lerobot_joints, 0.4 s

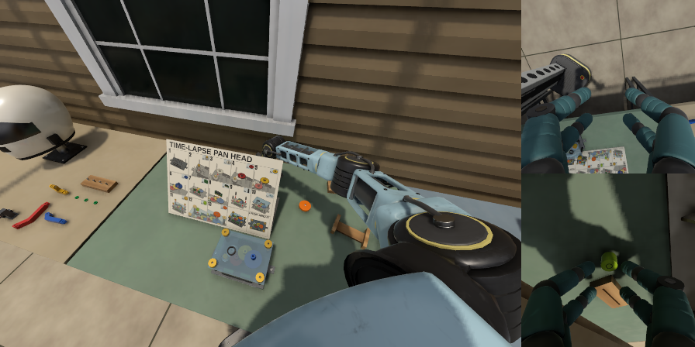R joints 53 38 -65 53 -110 54 80, 620 -318 28, 31 12 -94, -35 94 1, 30, tips 19 -23 131, 19 23 132, -19 23 131, -19 -23 131. L joints 96 120 -68 126 -76 113 44, 236 472 371, 0 0 -100, 82 57 0, 40, tips 19 28 131, 19 -28 131, -19 -28 131, -19 27 131. Torso joints 798. Base. Head -30 48. Camera 121 -39 676, 58 -33 -74, -50 -87 0
{"right_j1.pos": 52.6, "right_j2.pos": 37.6, "right_j3.pos": -64.8, "right_j4.pos": 53.0, "right_j5.pos": -110.0, "right_j6.pos": 53.7, "right_j7.pos": 80.3, "right_grip.pos": 27, "right_thumb_x.pos": 18.8, "right_thumb_y.pos": -23.0, "right_thumb_z.pos": 130.6, "right_index_x.pos": 18.6, "right_index_y.pos": 23.4, "right_index_z.pos": 131.6, "right_middle_x.pos": -18.6, "right_middle_y.pos": 22.6, "right_middle_z.pos": 131.0, "right_ring_x.pos": -18.6, "right_ring_y.pos": -23.1, "right_ring_z.pos": 131.3, "left_j1.pos": 95.8, "left_j2.pos": 119.9, "left_j3.pos": -67.9, "left_j4.pos": 126.3, "left_j5.pos": -75.6, "left_j6.pos": 113.1, "left_j7.pos": 43.8, "left_grip.pos": 36, "left_thumb_x.pos": 18.6, "left_thumb_y.pos": 28.1, "left_thumb_z.pos": 131.1, "left_index_x.pos": 18.6, "left_index_y.pos": -28.1, "left_index_z.pos": 131.3, "left_middle_x.pos": -18.6, "left_middle_y.pos": -28.1, "left_middle_z.pos": 131.3, "left_ring_x.pos": -18.6, "left_ring_y.pos": 27.5, "left_ring_z.pos": 131.2, "t1.pos": 797.8, "forward.pos": 0.0, "left.pos": 0.0, "turn_left.pos": 0.0, "pan.pos": -30.0, "tilt.pos": 48.0}

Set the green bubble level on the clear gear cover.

{"right_j1.pos": 52.5, "right_j2.pos": 37.3, "right_j3.pos": -64.9, "right_j4.pos": 52.6, "right_j5.pos": -110.1, "right_j6.pos": 53.3, "right_j7.pos": 80.3, "right_grip.pos": 18, "right_thumb_x.pos": 18.8, "right_thumb_y.pos": -16.0, "right_thumb_z.pos": 131.6, "right_index_x.pos": 18.6, "right_index_y.pos": 17.4, "right_index_z.pos": 131.6, "right_middle_x.pos": -18.6, "right_middle_y.pos": 17.6, "right_middle_z.pos": 131.0, "right_ring_x.pos": -18.6, "right_ring_y.pos": -17.0, "right_ring_z.pos": 131.3, "left_j1.pos": 95.8, "left_j2.pos": 119.9, "left_j3.pos": -67.9, "left_j4.pos": 126.3, "left_j5.pos": -75.6, "left_j6.pos": 113.1, "left_j7.pos": 43.8, "left_grip.pos": 36, "left_thumb_x.pos": 18.6, "left_thumb_y.pos": 27.8, "left_thumb_z.pos": 131.2, "left_index_x.pos": 18.6, "left_index_y.pos": -28.5, "left_index_z.pos": 131.3, "left_middle_x.pos": -18.6, "left_middle_y.pos": -28.5, "left_middle_z.pos": 131.3, "left_ring_x.pos": -18.6, "left_ring_y.pos": 28.6, "left_ring_z.pos": 131.3, "t1.pos": 797.8, "forward.pos": -0.1, "left.pos": 0.0, "turn_left.pos": 0.0, "pan.pos": -30.0, "tilt.pos": 48.0}
